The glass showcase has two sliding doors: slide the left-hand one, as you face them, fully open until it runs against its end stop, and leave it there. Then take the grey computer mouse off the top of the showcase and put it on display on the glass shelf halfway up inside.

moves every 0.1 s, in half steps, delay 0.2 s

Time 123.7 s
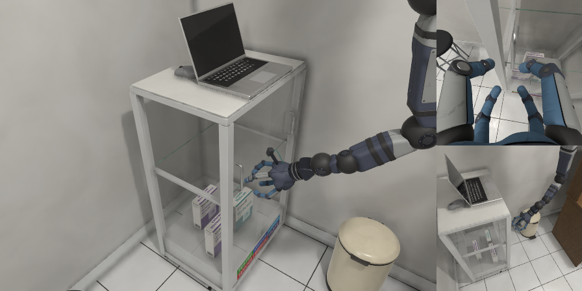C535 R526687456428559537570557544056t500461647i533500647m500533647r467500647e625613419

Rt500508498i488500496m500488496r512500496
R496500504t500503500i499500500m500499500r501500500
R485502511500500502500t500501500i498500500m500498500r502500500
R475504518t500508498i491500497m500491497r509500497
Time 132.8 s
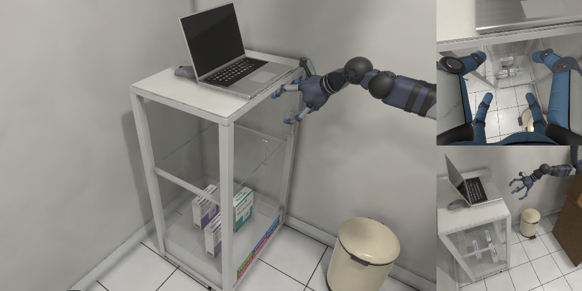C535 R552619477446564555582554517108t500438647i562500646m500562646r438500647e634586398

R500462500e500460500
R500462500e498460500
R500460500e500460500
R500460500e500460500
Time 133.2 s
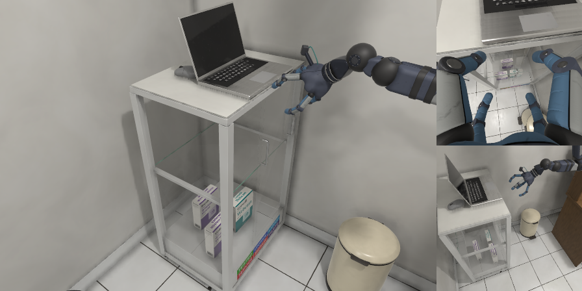C535 R552611477446564555582554517108t500438647i562500646m500562646r438500647e634578398

R500460500e500460500
R500460500e500460500
R500462500e500460500
R500462500e500460500
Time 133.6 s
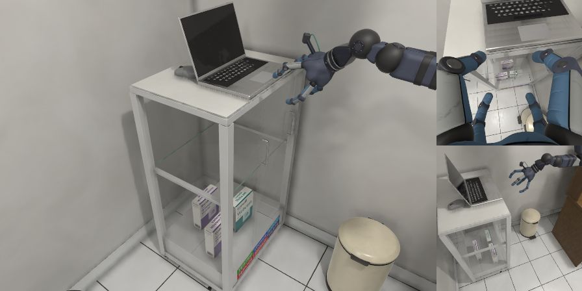C535 R552602477446564555582554517108t500438647i562500646m500562646r438500647e634569398

R500462500e500460500
R500458500e500460500
R500460500e500460500
R500464500e500460500
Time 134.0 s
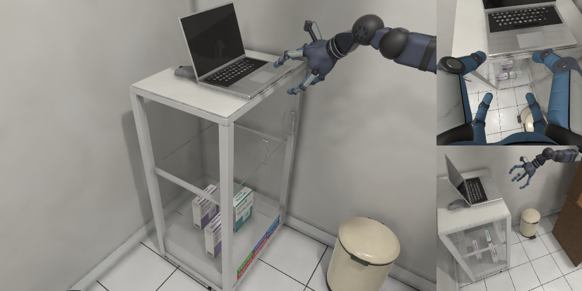C535 R552594477446564555582554517108t500438647i562500646m500562646r438500647e634560398

R500474500e500460500
R500486500e500474500
hold
hold
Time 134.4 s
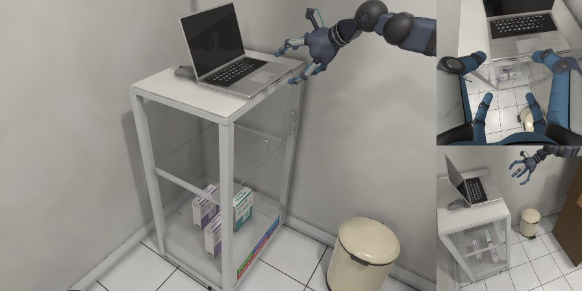C535 R552587477446564555582554517108t500438647i562500646m500562646r438500647e634553398

hold
hold
hold
B499502498
B497507495
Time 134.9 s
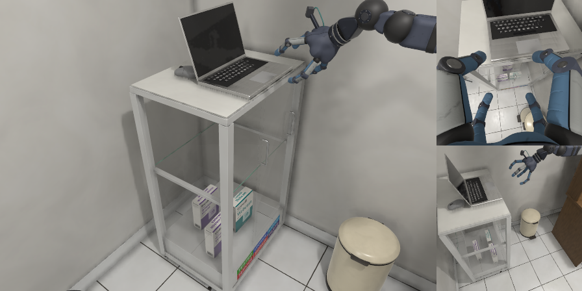C535 R552587477446564555582554517108t500438647i562500646m500562646r438500647e634553398

B495512490
B493517486
B491521482
B488526478
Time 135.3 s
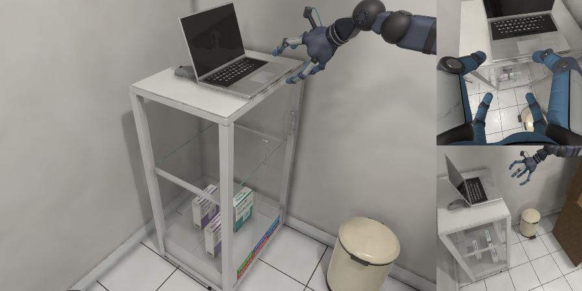C535 R549587476448564556583554515108t500438647i562500646m500562646r438500647e630553394

B486531474
B485536470
B484541466
B482545463
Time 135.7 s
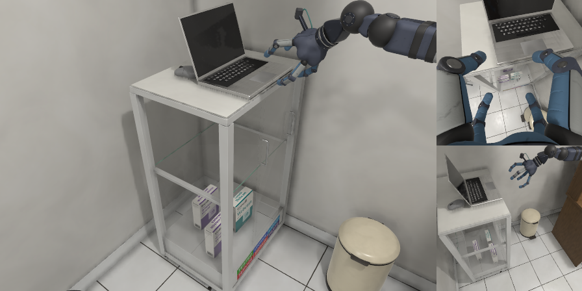C535 R541587472452564560584554509108t500438647i562500646m500562646r438500647e616553385

B481548460
B480551457
B478555454
B477558451
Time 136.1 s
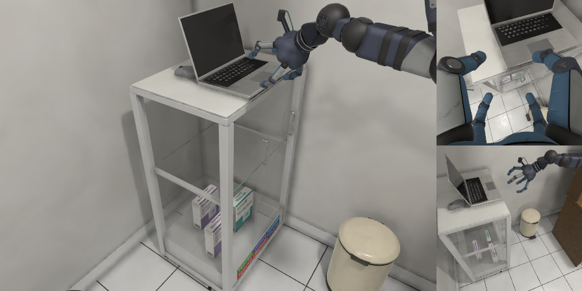C535 R527587468460564566584554497108t500438647i562500646m500562646r438500647e592553373

B476561449
R502500502 B476564447
B475566446
B474567444
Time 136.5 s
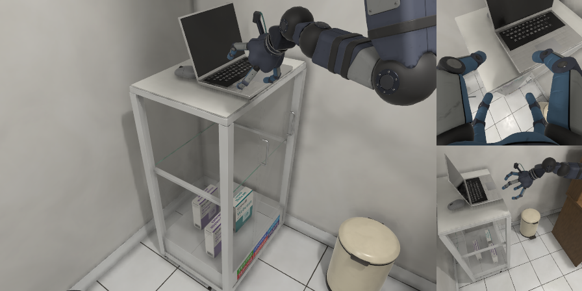C535 R513587466470564570583554486108t500438647i562500646m500562646r438500647e561553362

B473569443
B473570442
B473570442
B473570441
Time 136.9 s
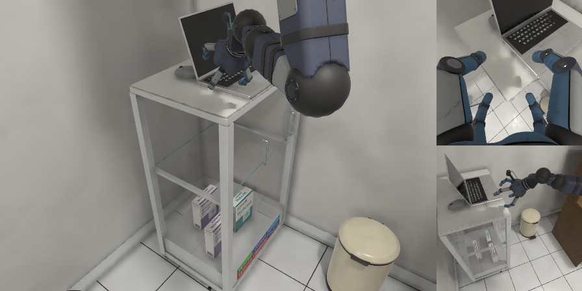C535 R494587466482564575579554472108t500438647i562500646m500562646r438500647e523553355

B473571441
B473571442
B474569443
B474567444
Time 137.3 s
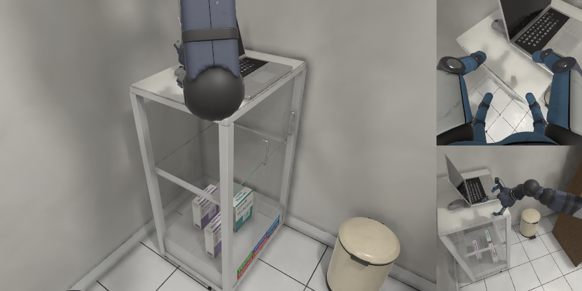C535 R472587470497564577572554457108t500438647i562500646m500562646r438500647e485553355

B475566445
B475564447
B476562448
B477559451
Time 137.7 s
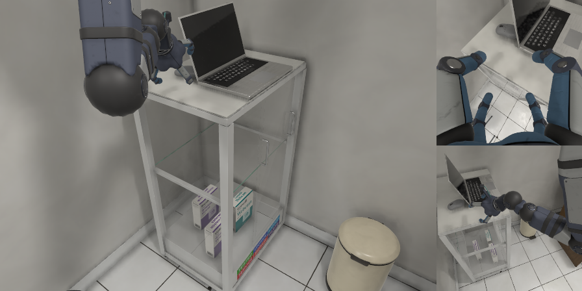C535 R458587476508564576566554448108t500438647i562500646m500562646r438500647e449553361

B478556453
B479553456
B480549459
B482545463
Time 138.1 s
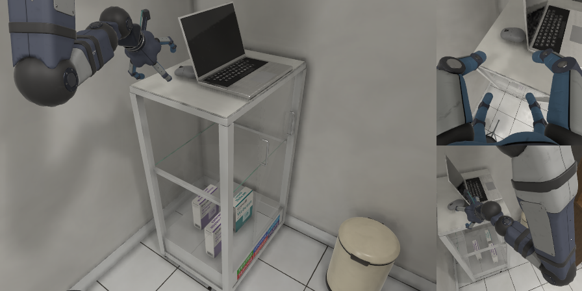C535 R443587484520564574556554438108t500438647i562500646m500562646r438500647e419553371

B483541466
B485537469
B487532473
B489527477
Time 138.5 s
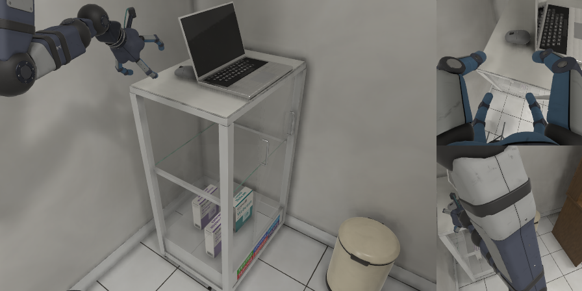C535 R435587490526564572551554433108t500438647i562500646m500562646r438500647e398553381

B490522481
B492518485
B494513489
B497508493
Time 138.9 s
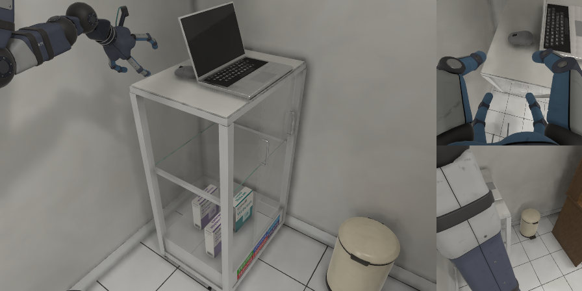C535 R430587494530564570547554430108t500438647i562500646m500562646r438500647e387553388

hold
hold
hold
hold
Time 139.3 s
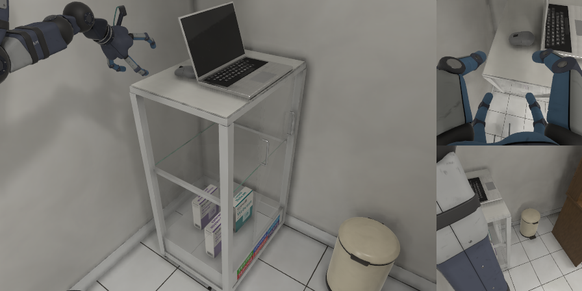C535 R429587495531564570546554430108t500438647i562500646m500562646r438500647e385553389

R502502504
R512508529498500500500
R524514560496500502500
R534518581494498502500
R540522587494498502500
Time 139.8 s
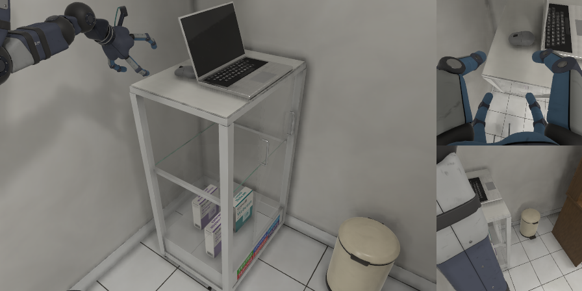C535 R432589501531565569546554429108t500438647i562500646m500562646r438500647e387556396

R544524589492500501500
R546524589488502503500
R548522588486502503500
R552522586484502501500
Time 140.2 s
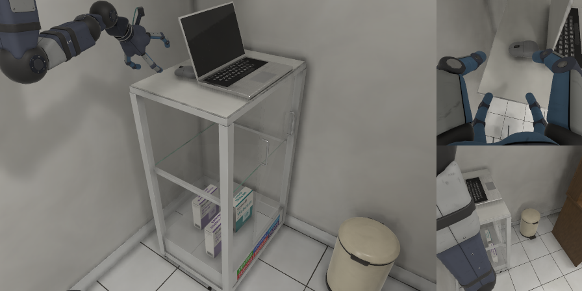C535 R440594517530569566545550426108t500438647i562500646m500562646r438500647e396561419

R551522580482504499500
R547520571484504499500
R536516553486502501500
R528510534490502501500
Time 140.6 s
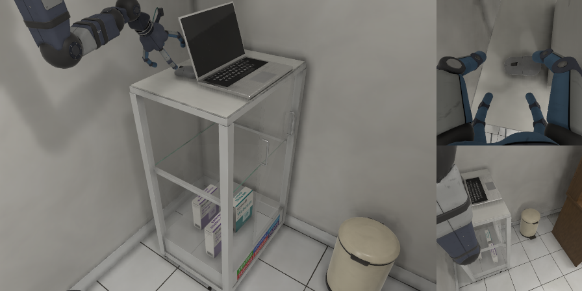C535 R450599535531576557544541420108t500438647i562500646m500562646r438500647e405559442

R513504517
hold
hold
R500500500
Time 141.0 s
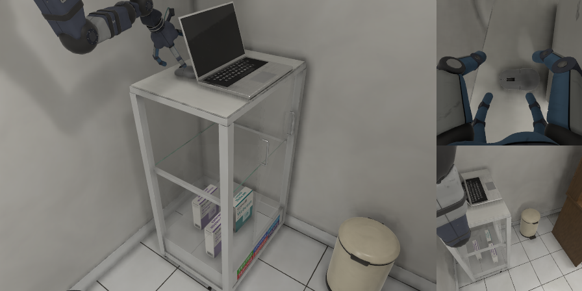C535 R455601542531580552543537417108t500438647i562500646m500562646r438500647e408557449

R502502500498500500500
R506510498490502501500
R512518499480506503500
R516524499472508506500
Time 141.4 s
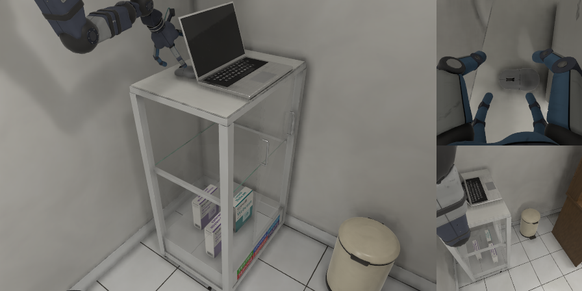C535 R456602541531582547541533415108t500438647i562500646m500562646r438500647e408557451

R516528497467508508500
R514528497470506506500
R514526499474504506500
R512520499475504508500
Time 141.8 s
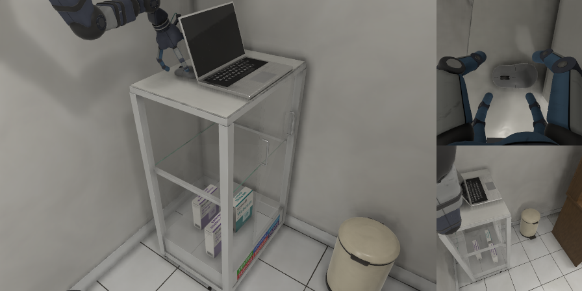C535 R459607540529591529536518409108t500438647i562500646m500562646r438500647e411550465

R512516501479502509500
R510516501481500509500
R510518499481500509500t500503500i498500500m500498500r502500500
R508512503485500509500
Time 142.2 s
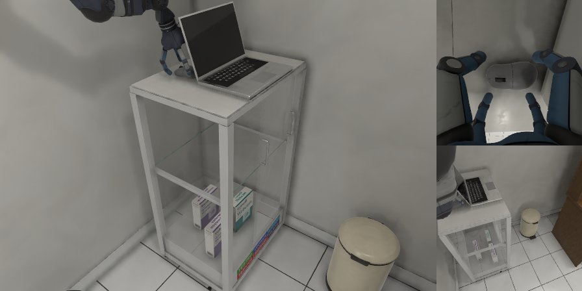C535 R462612539523597512534504406108t500438647i562500646m500562646r438500647e415542475

R506510500489500507500t500507500i492500500m500492500r508500500
R504510498494500504500t500501500i498500500m500498500r501500500
R502508498498500502500t500502500i496500500m500496500r503500500
Rt500501500i496500500m500496500r504500500
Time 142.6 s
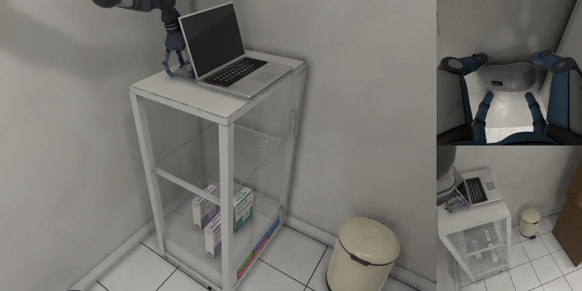C535 R463615539519598506534499406098t500443647i557500646m500557646r443500647e420535481

hold
R500500502t500503500
Ri497500500m500497500r503500500
Rt500508499i488500499m500488499r511500499
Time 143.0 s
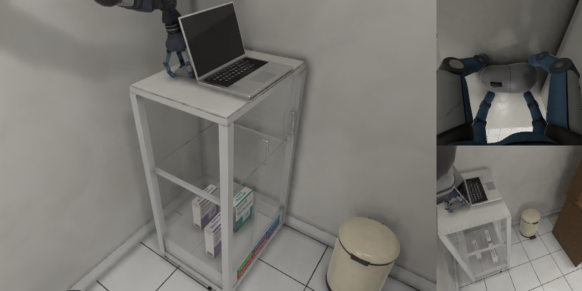C535 R463615539519598505534499406093t500445647i554500646m500554646r446500647e420535481

R500500500t500514498i479500497m500479497r521500497
Rt500518497i474500495m500474495r525500495
Ri478502495m502478495
Rt500512498i479505495m504480495r517497496
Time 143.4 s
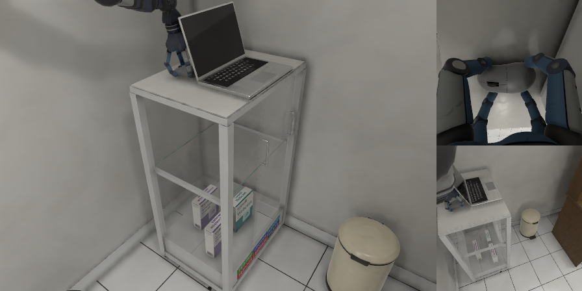C535 R463615539519598506534499406078t500452646i546496646m497546646r456502646e420535481

Ri482508496m506482496r515494497
Ri482509496r515493497
Rm507482496r515492497
R498496500504500498500i482510496r515491496
R494490502508500497500
R492490501510500495500
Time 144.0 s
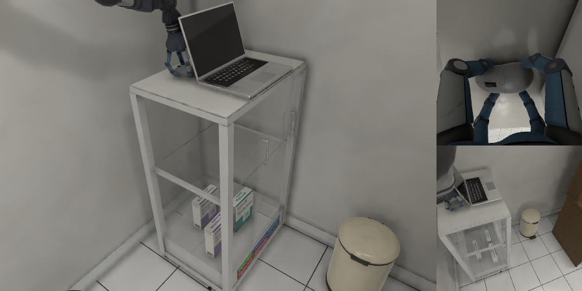C535 R463615539519598506534499406075t500453646i544496646m496544646r458503646e419536481

R492486501512500495500t500512498i487503497m504487497r516491496
R488486497514498495500i491499498m500491498r517490496
R484482495521496493500t500513497i495497499m497495499r517489495
R482478495525496494500t500514497i499496500m496499500
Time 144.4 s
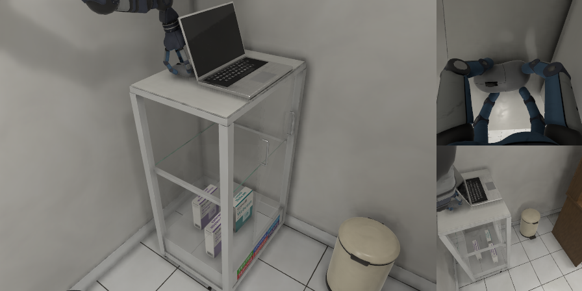C535 R461612540523596514535505406066t500453646i535503644m502535644r458503646e415542475

R480474495526496494500m497502501r517488495
R480472495528496494500i495499499m498503501r516486495
R480474495526496494500
R486480495523496494500i497502499m502494498r515486495
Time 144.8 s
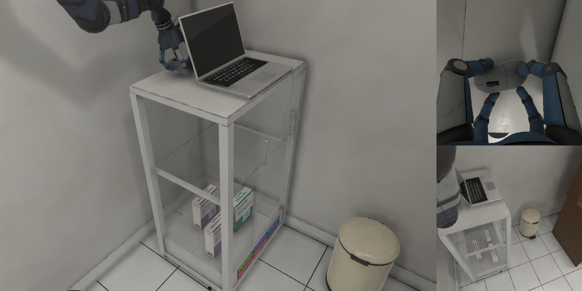C535 R457607540527591531538520410064t500453646i532499644m499532644r458503646e410552460

R490484499516496497500
R494492498508498499500
Rt500513497i498499499m501501500r517486495
hold
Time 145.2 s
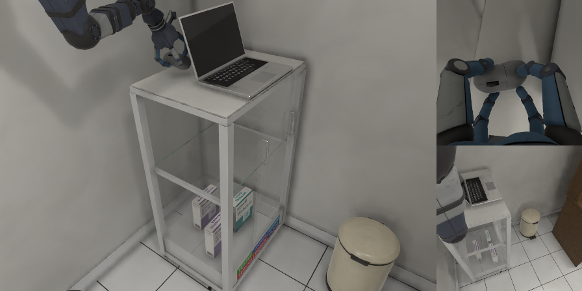C535 R455603539529585544541531414061t500453646i529501643m500530643r458502646e408556452

hold
Ri500502500m500497499r516486495
hold
R502500500
Ri499498500m500501501
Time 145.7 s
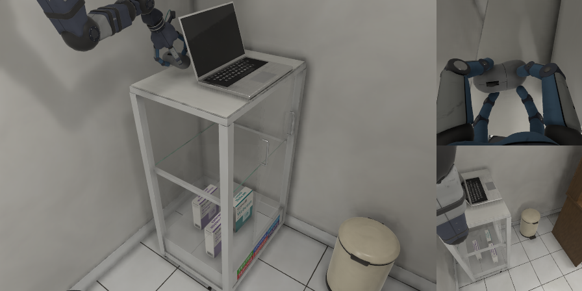C535 R455603539529585545541531414061t500453646i529502642m500529643r457502646e408556452

hold
hold
R500504502492496495500i500502500m500497499
R498510504483494491500
R496510506479492488500m500499499
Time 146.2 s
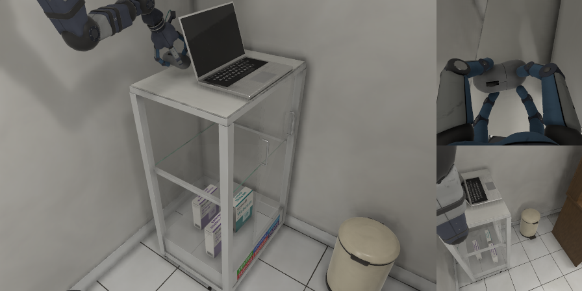C535 R455603539529585544541531414061t500453646i528500642m500530644r457502646e408556453

R494512506475490488500i499498500m500501500
R496514506475490486500
R495512508475490486500
R494514504475490486500i501502500m500498499
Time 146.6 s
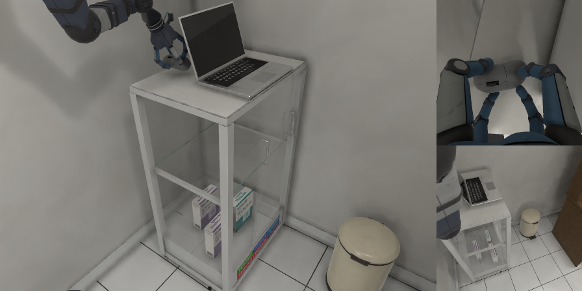C535 R454606540535588531550511414061t500453646i528501642m500530643r457502646e406551464

R494512506475490486500
R496512504475490488500i500499500r516488495
R498510506477492488500
R498510504483494491500
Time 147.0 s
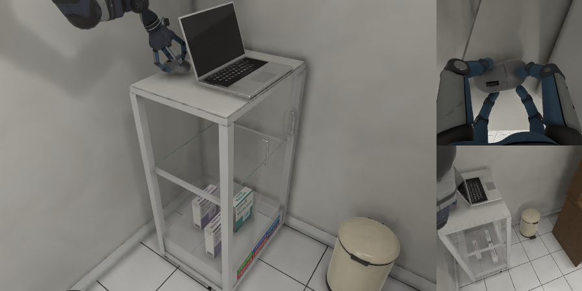C535 R453609540541589518557490418060t500453646i528502642m500528642r457502646e404545474

R496512502488496493500
R498514500492498497500
R498514502t500510498r513495497
R500510502t500503499r504497499
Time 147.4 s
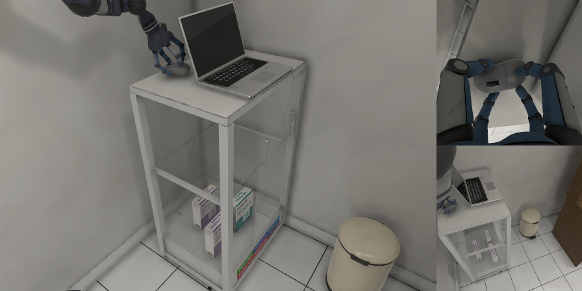C535 R453611540545588510558479422059t500453646i528500642m500528642r458502646e403540480

Rt500499500m500501500r500499500
Ri501500500r499499500
Rt500499500i502500500m500502500r499499500
Rt500499500m500502500r499499500
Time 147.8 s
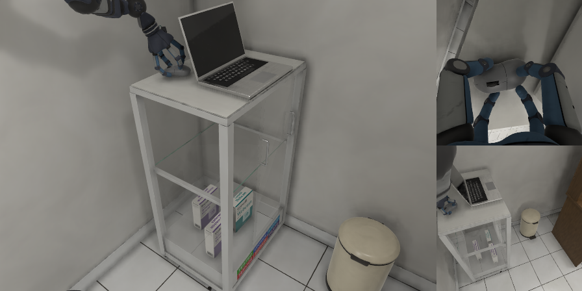C535 R453613541545589510559479422061t500451646i528499642m500529642r456503646e403540480

Rt500497500i504500500m500504500r497498500
Rt500493500i511500502m500511502r492497500
Rt500490500i518500503m500518503r489496500
Rt500494501i519500504m500518504r492498501
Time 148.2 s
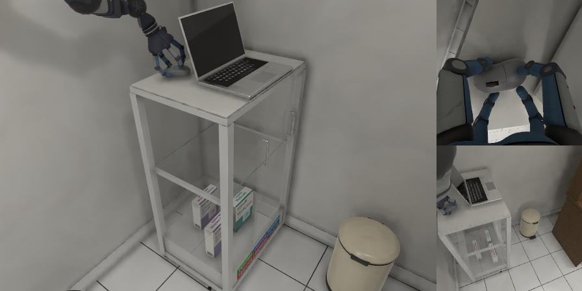C535 R453613541545589510559479422066t500449646i531499642m500531642r455503646e404540480

Rt500499501m500513503r497499501
Rt500503500i508501501m500508501
Rt500500499i507501500m500507500r497500500
R500496500501498508500t500496500i509500500m500508500r493500500
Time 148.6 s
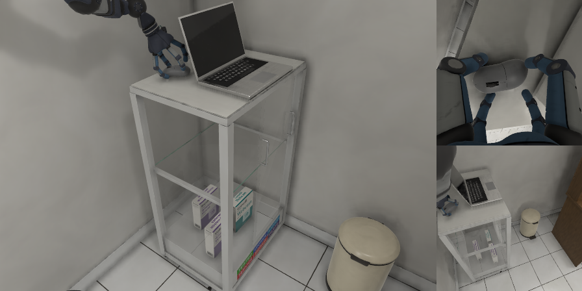C535 R453613541545589510559479422092t500443647i550499647m500550646r447500646e404540480

R502492502503496516500t500493500i510500500m500510500r488500500
R504492502504496522500t500495500r492500500
R500496504504496524500t500498500r497500500
R500500502502496522500
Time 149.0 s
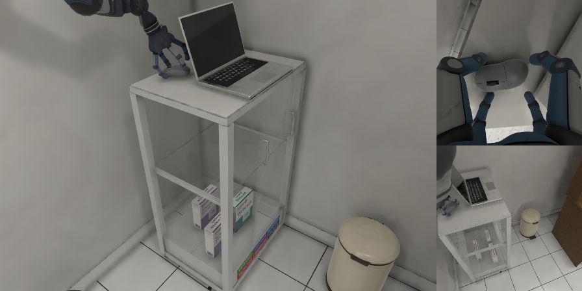C535 R453612541536593512562486423106t500438647i560500647m500560646r438500647e407541478

R502504502502496522500
R502506502504496522500
R502506500504498522500
R502504502503498518500
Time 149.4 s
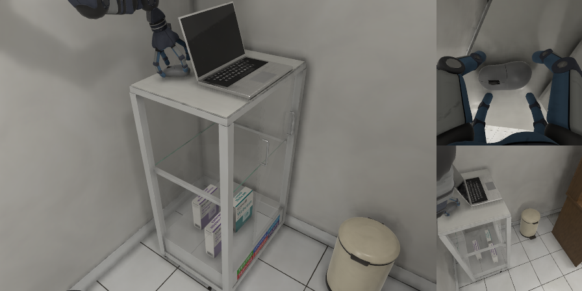C535 R452612542520597515566498424108t500438647i562500646m500562646r438500647e412543475

R502502500503498514500
R498500498501498508500
hold
hold
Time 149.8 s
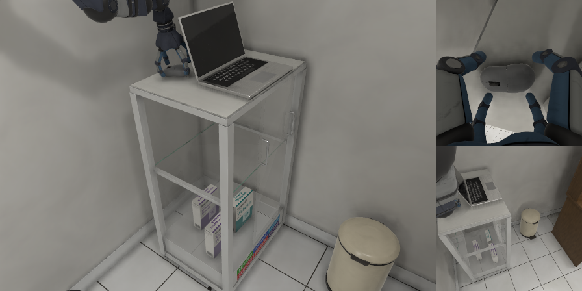C535 R452613541510598516566506425108t500438647i562500646m500562646r438500647e418544471

hold
R500506502498500504500
R502510502494498506500
R504510500492498505500
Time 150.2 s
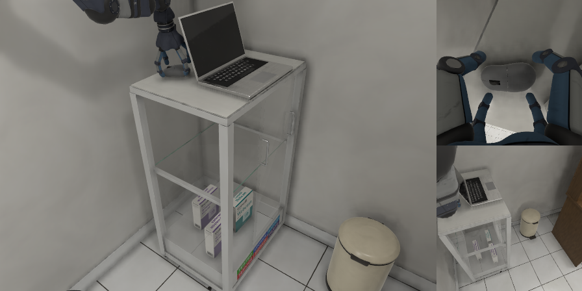C535 R452613542509598516566506425108t500438647i562500646m500562646r438500647e419544472

R502510498492498505500
hold
hold
hold
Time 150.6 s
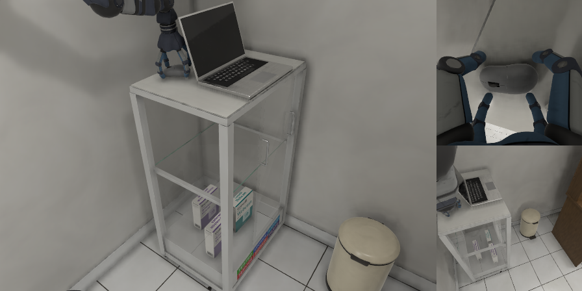C535 R453615542505599511567504426108t500438647i562500646m500562646r438500647e422540475

Rt500504500i498500500m500497500r502500500
Rt500507500i495500500m500494500r505500500
Rr505500500
Rt500503500i495500500m500494500r505500500
